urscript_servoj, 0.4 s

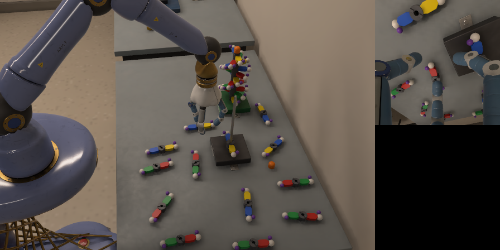R joints -30 45 -21 89 14 50 60, 559 118 872, -1 -8 -100, 58 -82 6, 52, tips 0 -34 147, 30 17 146, -30 17 146. Torso joints 536. Base. Camera 380 -711 1675, 11 72 -69, 99 -15 0
servoj([-0.5187, 0.7898, -0.3683, 1.5602, 0.2461, 0.8701, 1.0432])
rq_move(161)
set_thumb([0.000, -0.034, 0.147])
set_index([0.030, 0.017, 0.146])
set_middle([-0.030, 0.017, 0.146])
set_torso([0.536])
set_base([0.000, 0.000, 0.0000])

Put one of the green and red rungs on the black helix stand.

servoj([-0.4254, 0.7181, -0.2842, 1.6818, 0.2057, 0.7906, 0.7477])
set_middle([-0.029, 0.017, 0.146])
